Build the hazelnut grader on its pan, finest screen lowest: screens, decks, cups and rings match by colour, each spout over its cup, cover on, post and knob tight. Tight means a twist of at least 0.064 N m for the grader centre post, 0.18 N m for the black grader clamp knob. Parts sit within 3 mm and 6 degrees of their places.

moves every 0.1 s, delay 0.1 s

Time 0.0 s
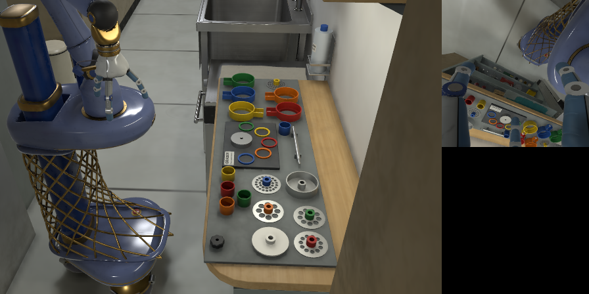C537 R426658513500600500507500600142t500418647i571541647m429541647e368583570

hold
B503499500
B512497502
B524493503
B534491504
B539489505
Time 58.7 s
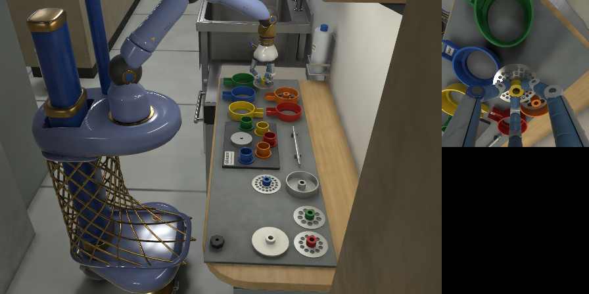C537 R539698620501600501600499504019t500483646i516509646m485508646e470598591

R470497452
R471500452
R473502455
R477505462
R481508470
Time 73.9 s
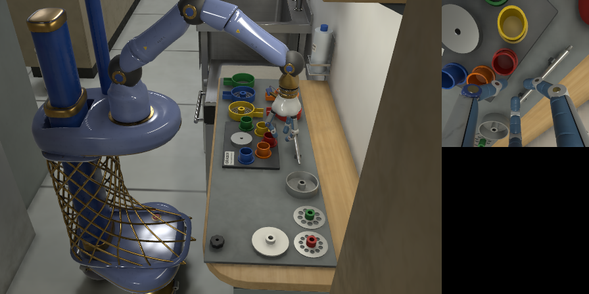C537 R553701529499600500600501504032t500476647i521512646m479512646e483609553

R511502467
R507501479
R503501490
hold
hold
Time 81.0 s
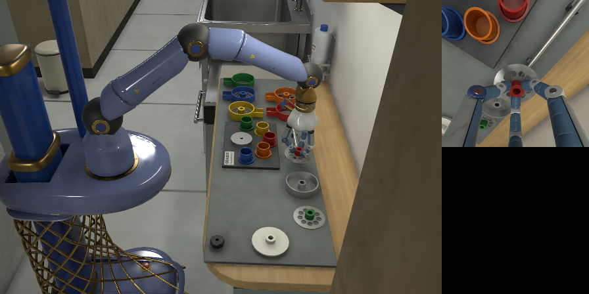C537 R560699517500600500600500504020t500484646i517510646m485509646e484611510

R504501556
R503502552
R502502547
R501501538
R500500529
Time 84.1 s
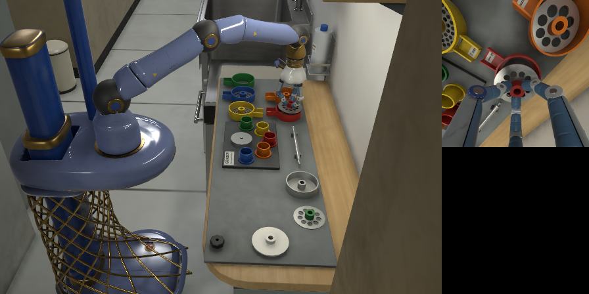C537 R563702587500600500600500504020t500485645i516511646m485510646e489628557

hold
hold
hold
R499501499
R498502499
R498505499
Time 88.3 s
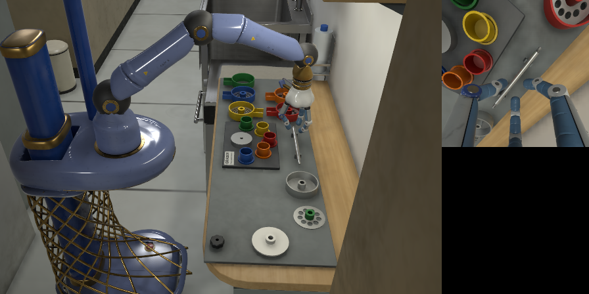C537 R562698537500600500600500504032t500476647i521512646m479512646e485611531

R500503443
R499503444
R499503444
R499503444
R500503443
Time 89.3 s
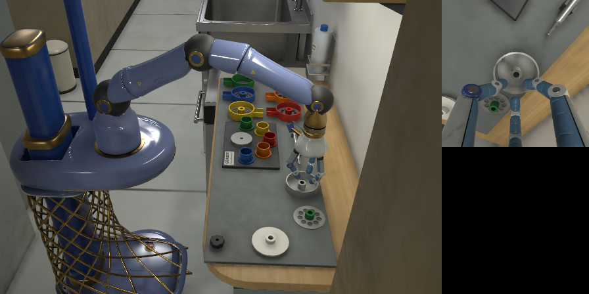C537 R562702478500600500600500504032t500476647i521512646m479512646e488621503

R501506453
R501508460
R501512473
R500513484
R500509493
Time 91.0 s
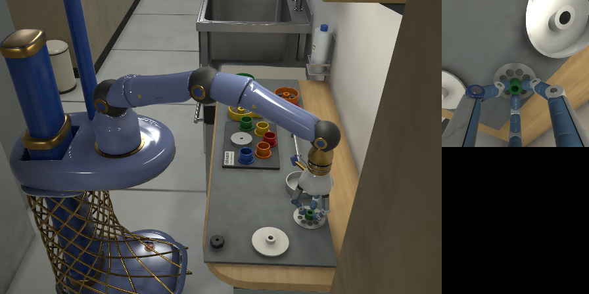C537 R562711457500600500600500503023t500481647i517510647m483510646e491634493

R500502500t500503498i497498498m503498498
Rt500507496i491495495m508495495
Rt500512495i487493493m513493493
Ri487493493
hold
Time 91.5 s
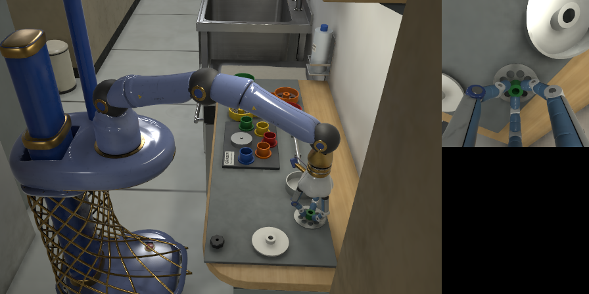C537 R562712457500600500600500503019t500483646i516510646m484509646e491634493

Ri487492493
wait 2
R499492502
R498483505
R496475513
R494473523
R492475537
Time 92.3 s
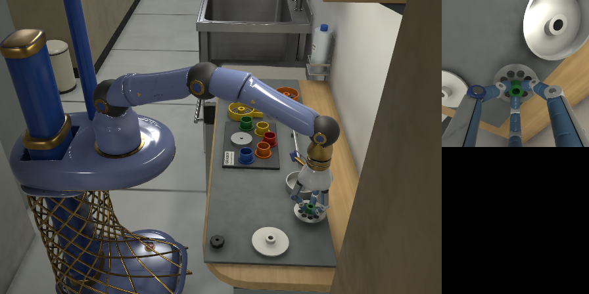C537 R561705461500600500600500503019t500483646i516510646m484509646e488626496

R490479547
R488485553
R487491556
R486496557
R486498557
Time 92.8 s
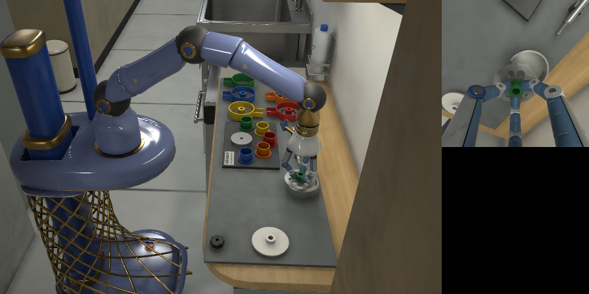C537 R555698486501600500600499503019t500483646i516509646m484509646e481608511

R486499557
R486500557
R487501559
R487500560t500509496m513495494
R488500559
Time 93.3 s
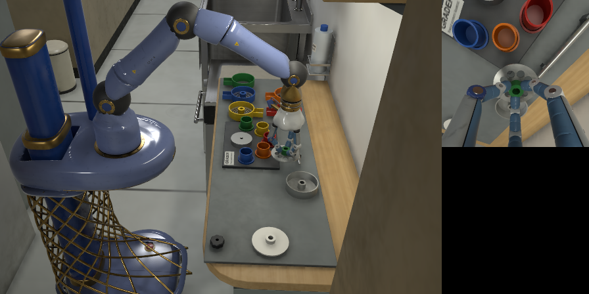C537 R548698516500600500600500503019t500483646i516509646m484509646e474600525

R488500557
R487500557
R487500558500499500500
R487499558
R487499557
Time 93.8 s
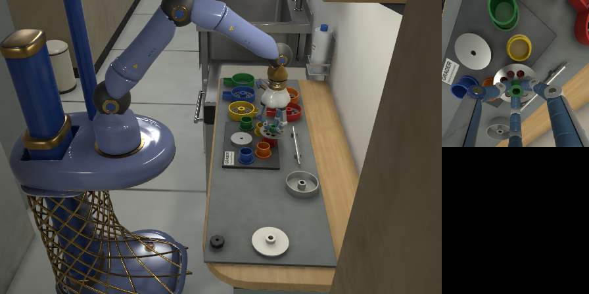C537 R542698547500600499600500504019t500483646i516509646m485509646e470597537

R487499556
R487501556
R486501556
R485501557
R486500557
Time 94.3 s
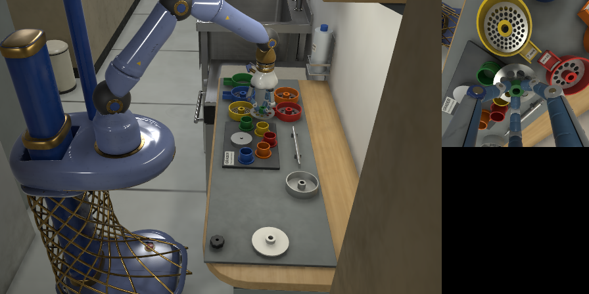C537 R535698576500600499600500504019t500483646i516509646m485509646e468599549

R487500556
R487499555
R487498556i486493492
R487499557
R488501558
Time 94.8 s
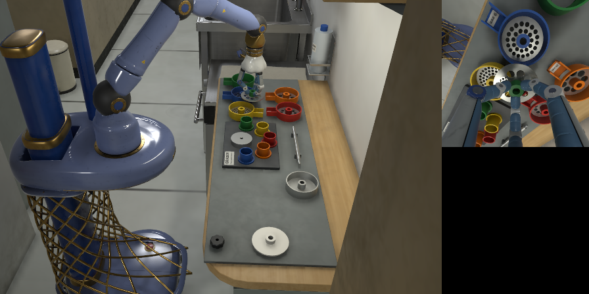C537 R528698606500600499600500504019t500483646i516509646m485509646e468605563

R489502554
R490503546
R491504536
R492504527
R495503515
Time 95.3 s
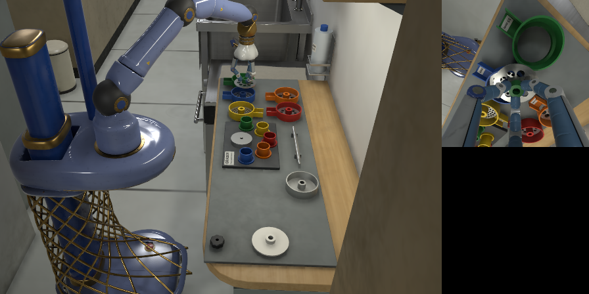C537 R522699630500600499600500504019t500484646i516509646m485509646e468615575

hold
hold
hold
hold
B500501500
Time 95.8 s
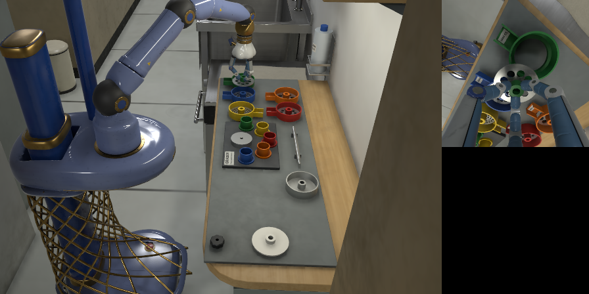C537 R522700632500600500600500504019t500484646i516509646m485509646e468616576

B500507500
B500517500
B500526500
B500530500
B500528500
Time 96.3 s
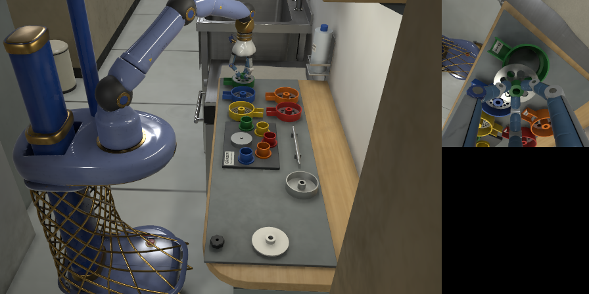C537 R522700642500600500600500504019t500484646i516509646m485509646e468616585

B500520500
hold
hold
hold
hold
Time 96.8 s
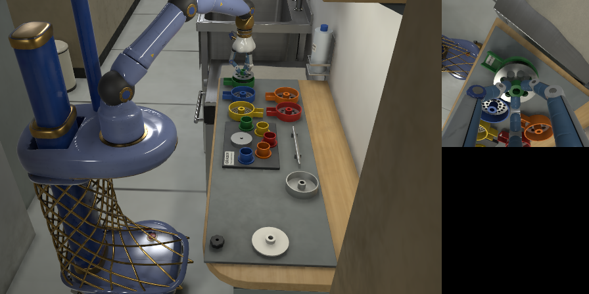C537 R522700646500600500600500504019t500484646i516509646m485509646e468616590

hold
hold
Rt501508497i485493493m513496494
hold
hold
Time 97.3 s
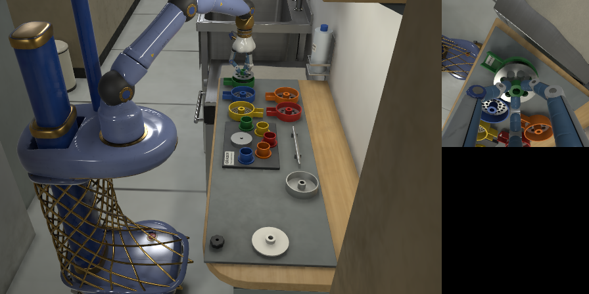C537 R522700647500600500600500504019t500484646i516510646m485509646e468616590

R501505500
R502510501
R501508501
R500503500
hold
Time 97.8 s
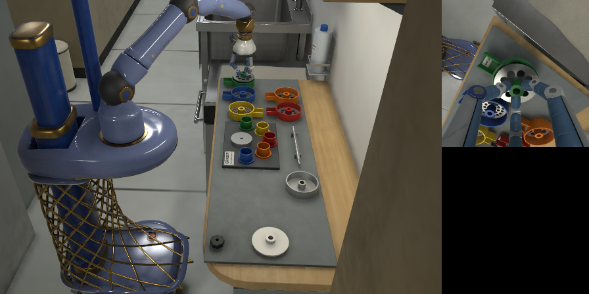C537 R523703647500600500600500504019t500484646i516510646m485509646e469617591

hold
R499500499
R498502499
R499505500
R500508500
R500510500
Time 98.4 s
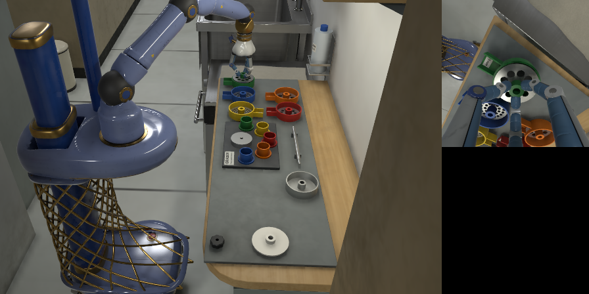C537 R522704647500600500600500504019t500484646i516510646m485509646e469617591

R500511499
R500510499
R500508499t501507497i484493492
R500505500
R500504500
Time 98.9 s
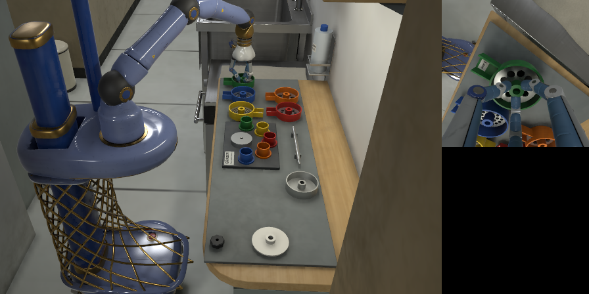C537 R522710646500600500600500504019t500484646i516510646m485509646e470619591

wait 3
Rt501505498i488494494m510496496
Rt500502499i496498498m503499498
Rt500499500i501500500m499500500
Rt500499500i501501500m499501500
Rt500498500i501501500m499501500
Rt500498500i502501500m498501500
Rt500496500i503502500m497502500
R500500500
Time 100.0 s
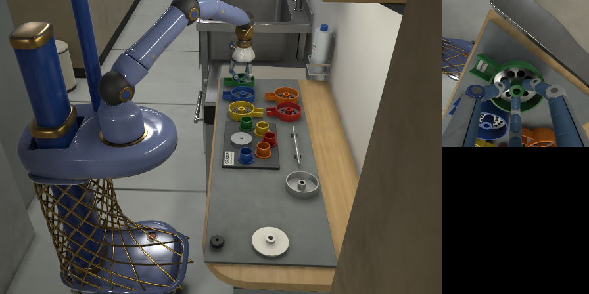C537 R522710646500600500600500504025t500481646i519511646m482511646e470619591

Rt500496500i501500500
hold
R500499499
R500491498501500500500
R501483494502499499500
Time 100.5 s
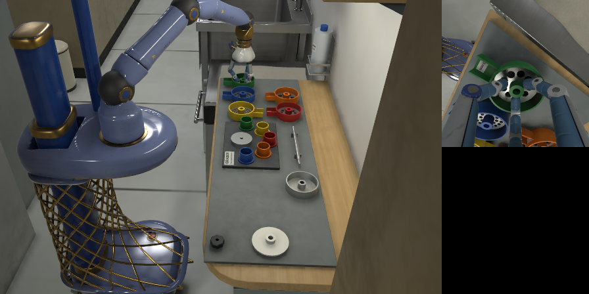C537 R522710646500600500600500504031t500476646i520512646m481512646e470618591

R505478483504498498500
R508479471506497497500
R513485458508496496500i501500500
R516492448510495496500
R517497444510495496500
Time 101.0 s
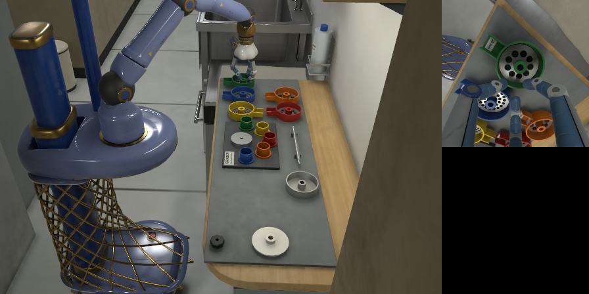C537 R527701633505599510599494509031t500476646i520512646m480512646e468603575

R517498444510495496500m499500500
R516499445510495496500
R517499444511495497500
R517499445511495497500
R517499445511494497500
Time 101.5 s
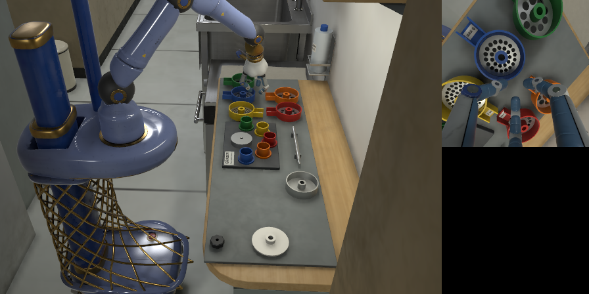C537 R535700605510595530597484516032t500476646i521512646m479512646e470596551

R516499446511494497500
R517500445511495497500
R518500444511495497500
R517500444511495497500
R517500444511494498500
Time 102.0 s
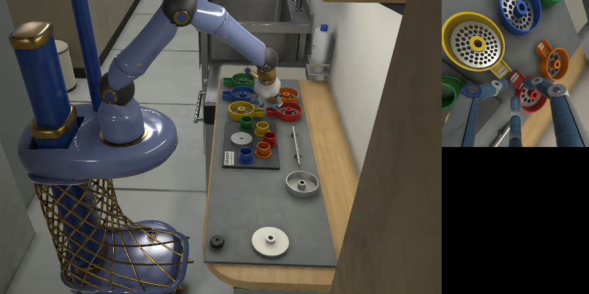C537 R544700577512587549594475521032t500476646i521512646m479512646e473600526

R517500445511494498500
R517501447512495498500
R517501448512495498500
R517502446511495498500
R517502446511495499500
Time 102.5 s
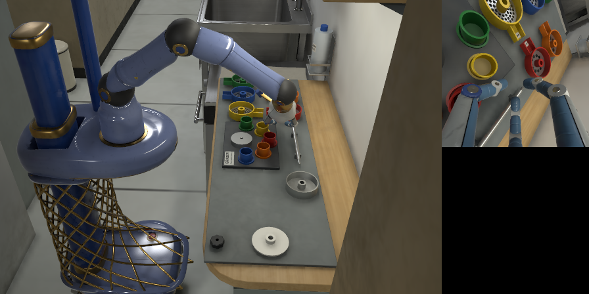C537 R553700549510574566591467524032t500476646i521512646m479512646e477613504

R517501446511495499500
R517502448511495499500
R515507454510496499500
R512513465508497500500
R507517479505498500500
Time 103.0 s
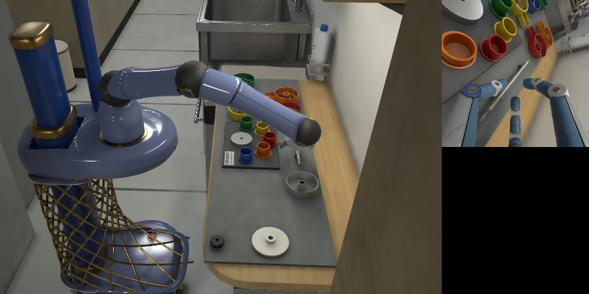C537 R561701523505560580588460525032t500476646i521512646m479512646e485638493

R503517491503499500500
R501511498501499500500
hold
hold
hold
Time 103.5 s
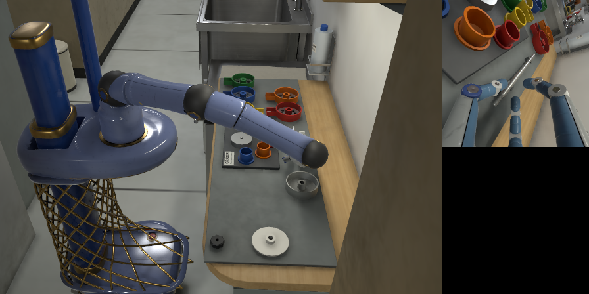C537 R562706519503557582588459525032t500476646i521512646m479512646e487646493

hold
hold
R501505500t500504500i496498500m503498500
R501510499
R501513500
R501513500t500502499i497499499m502499499
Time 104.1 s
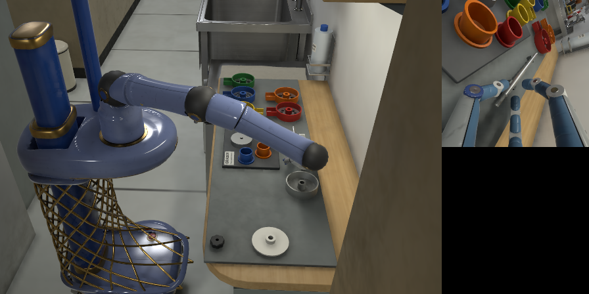C537 R563710519503557582588459525025t500480646i518510646m482511646e488649493

R500511500t500506498i493496497m507496497
R500508500t500501500i499500500m501500500
R500505500t500503499i496498498m504498499
R500502500t500497501i503502502m498501502
hold
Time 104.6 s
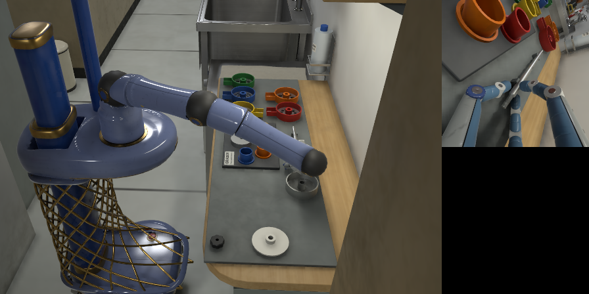C537 R563714519503557582588460525017t500483645i514508645m485509645e488651493

hold
Rt500503501i497498501m503498501
Rt500503501
Rt500503501i495497500m504498500
Rt500505500i495497499m505497499
Rt500505500i499499499m505497500
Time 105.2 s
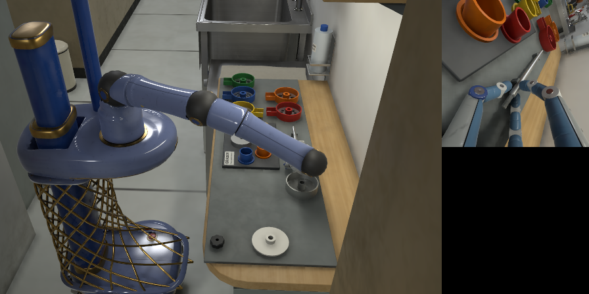C537 R563714519503557582588459525014t500485647i513508647m487507647e488651493

Rt500505500m502499500
Rt500502498i495497497m503498498
Rt500505497i489494495m508495495
Rt500507496i487493494m510494494
Ri488493494
hold
Rt500508496i488493494m511494494
Rt500509495i486492492m513493492
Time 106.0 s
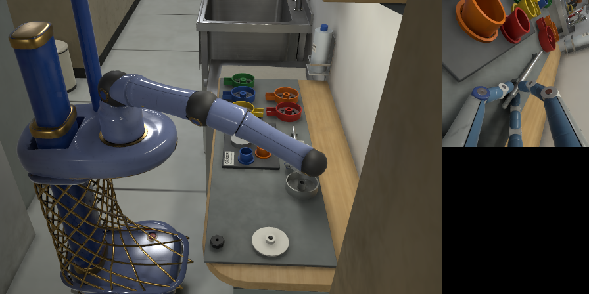C537 R563713519503557582588459525010t500488646i512507647m489506647e488651493

Rt500510495i485492492m514493492
R500499500
R501496499
R501491499m514493491
R501486501t500508496i487493494m512494493
R500481503t500506497i490494495m510495495
R500478505i490495495
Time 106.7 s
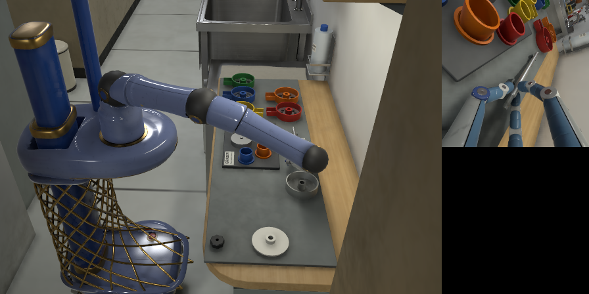C537 R563708519503557582588459525008t500488646i511506647m490506646e488648493

R500475507
R500472509i492496495m509495494
R500469512t500507496i491496495m510494494
R499470515500500498500t500508496i491495495m511493493
R498471518496500497500t500509495i490494494m512492492
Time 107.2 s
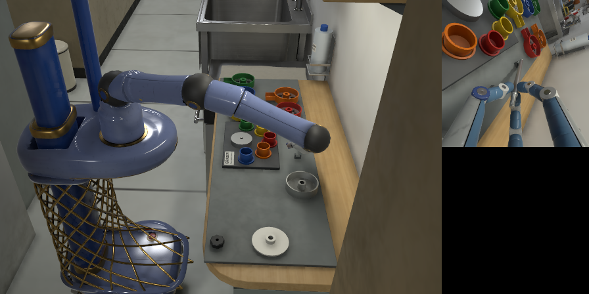C537 R563694525504558582588459525007t500489646i510506646m490506646e485636495

R496471521488500497500t500510495i489494494
R495471524481501498500
R495473526478501498500
R495475528478501497500
R496475531478501497500
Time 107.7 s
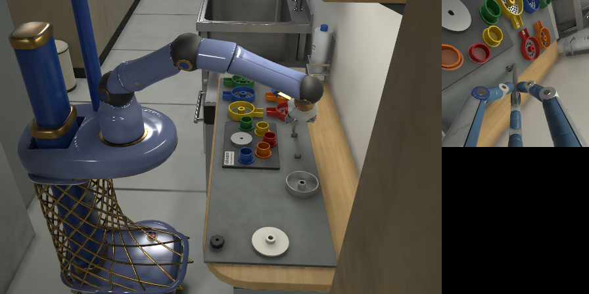C537 R561681537508580560586464536007t500489646i510506646m491506645e478611508

R495475532479502498500
R495476531480502499500
R495475522484497499500
R496473509490488500500
R494473498494477501500
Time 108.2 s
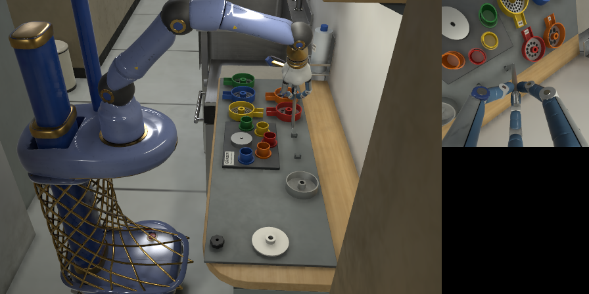C537 R559669548509594534583474550007t500489646i510506646m491506645e473599525

R490476494495465501500
R483480496494458500500m511491493
R478486496494455499500
R474490496494455498500
R471494495494455498500
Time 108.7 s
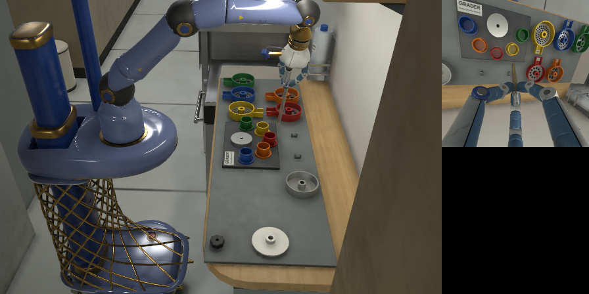C537 R550660546490597522529482594007t500489646i510506646m490506645e474601526

R470497496495455497500
R470498497496455496500
R470498497496455495500
R470498497497455495500
R470498497498456494500
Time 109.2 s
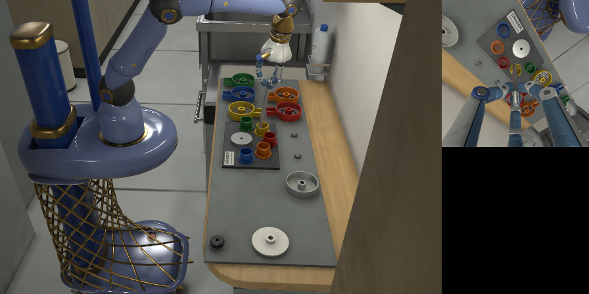C537 R534659544488599504451491586007t500489646i510506646m490506646e461591526

R471499496499457494500
R472500496500459494500
R475502496501462495500
R479504496501468496500
R484506497501475497500
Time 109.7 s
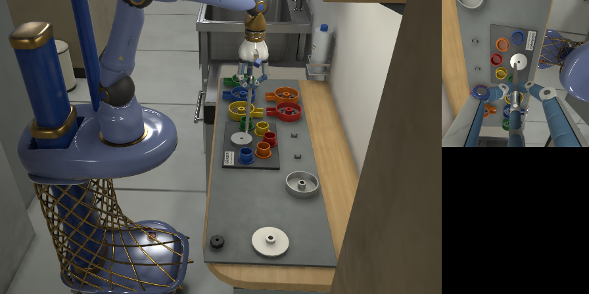C537 R521660542498600499406499534007t500489646i510506646m490506646e443582530

R489506498501484498500
R494506499501493500500
R498504500
R500502500500500500500
hold
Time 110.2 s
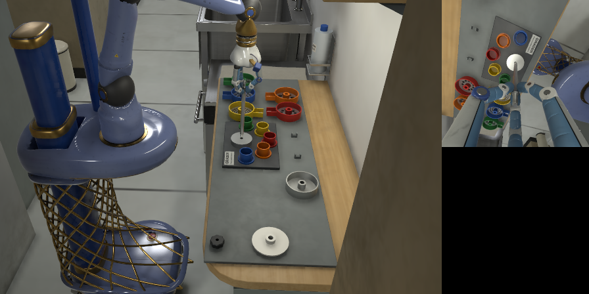C537 R518663541500600500402500520007t500489646i510506646m490506646e439581531

hold
hold
R499500500
R499502500m511490492
R498504500
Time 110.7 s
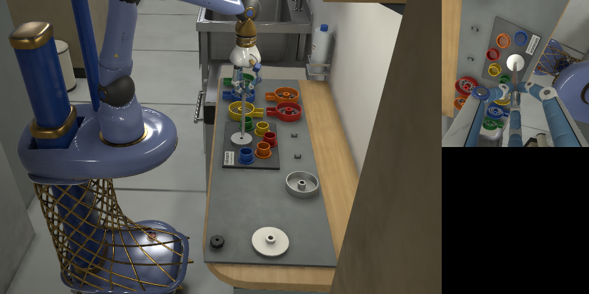C537 R518663541500600500402500520007t500489646i510506646m490505646e439581531

R499504500
R499503500
R500504500
R500504500
R500499500
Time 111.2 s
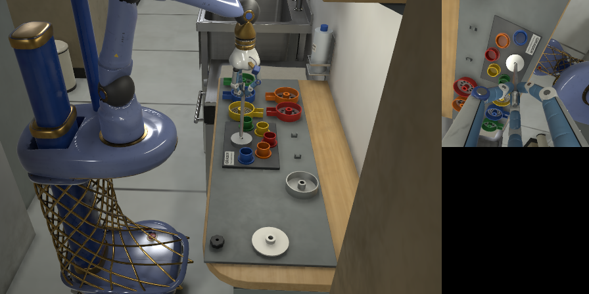C537 R517665541500600500402500520006t500489646i509506646m490505645e439581531

hold
hold
hold
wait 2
R500497500t499510495i490493494m511492493
R501496501
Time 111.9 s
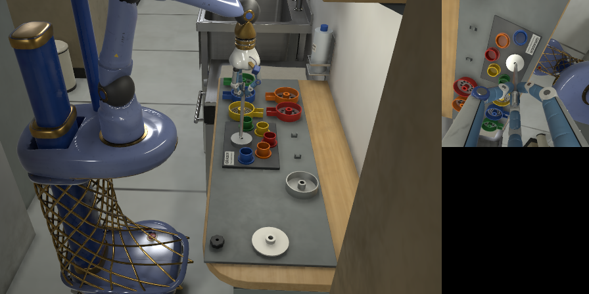C537 R517665541500600500402500520006t500489646i509506646m490505645e439581531

R500495501
R500495500
hold
hold
hold
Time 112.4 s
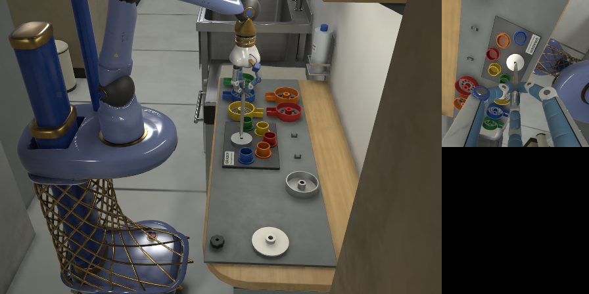C537 R517663541500600500402500520006t500489646i509506646m490505645e439581531

R500501500
R501502499
R502503499
R502503499
R500503500
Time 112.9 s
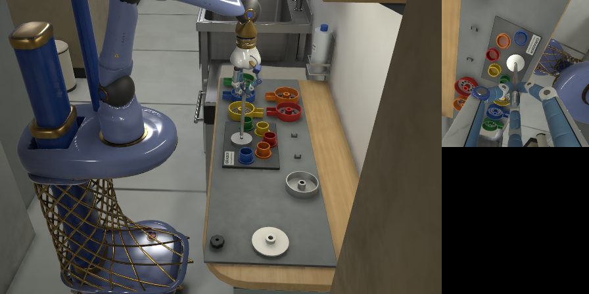C537 R518664541500600500402500520006t500489646i509506646m490505645e440581531

R499503501t499510494i491493494m512492493
R500503501
R500503500
R500504499
R500504499
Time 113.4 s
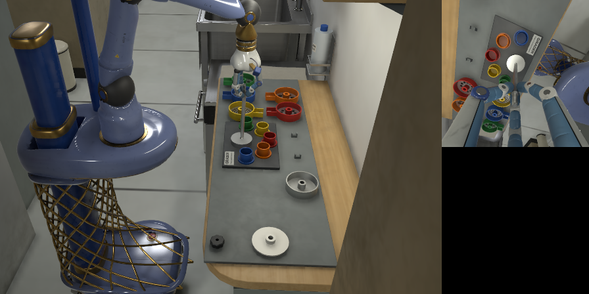C537 R518667541500600500402500520007t500488646i510505646m490505645e440582530

R500503500
R500499499t499509496
R501499499
hold
hold
hold
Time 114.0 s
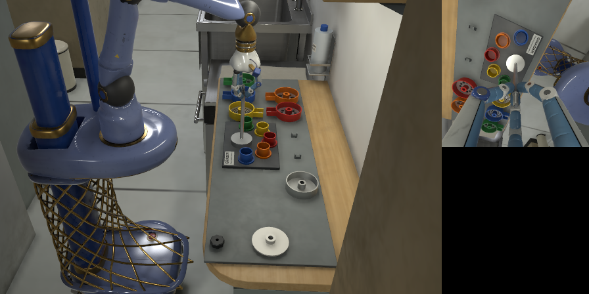C537 R518667541500600500402500520007t500490645i510506646m490506646e440582530

hold
R501500499500510500500t499511494i488491492m516489489
R501500499500521500500t499516491i481487487m521485484
R501499499500537500500t499516490i480487486m522485483
R500499499500550500500t499516490
R500500499500556500500t499516490
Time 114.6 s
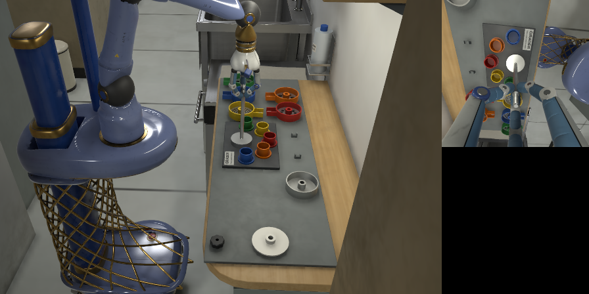C537 R518667541500600501422499563006t500490645i510506646m490506645e440581532

R501500499499558500500t499516490
R501500500499558500500t498516490
R501500500500558500500t498516491
R500500499500558500500t498516491
R501500499500557500500t498516490
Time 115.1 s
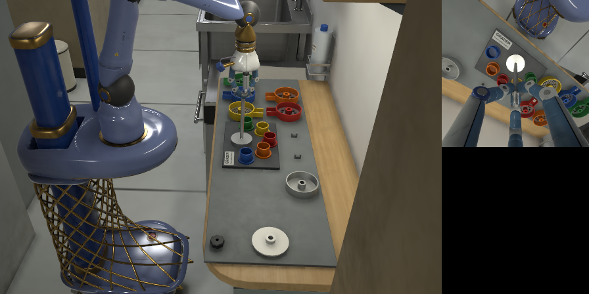C537 R518667541500600500514500599006t500490645i510505646m491506645e440581534

R501499499500558500500t498516490i480488486
R501499499500558500500t498516490
R501500500500558500500t499517490
R501500499500557500500t499517490
R501500499500558500500t499517490i479489486
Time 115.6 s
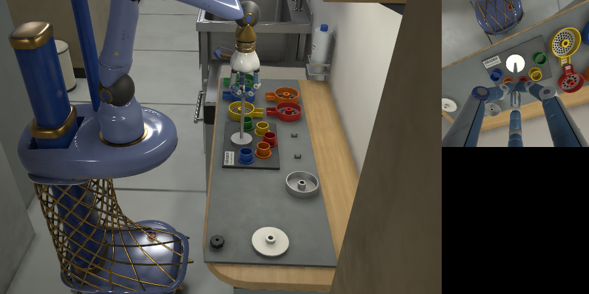C537 R517667541500600500592500539005t500490645i510505646m491505645e440581535

R501500499500557500500t499517490
R501499499500558500500t499517490i479490486
R501499499500558500500t499517490
R501500499499558500500t499517490
R501500499499558499500t499517490
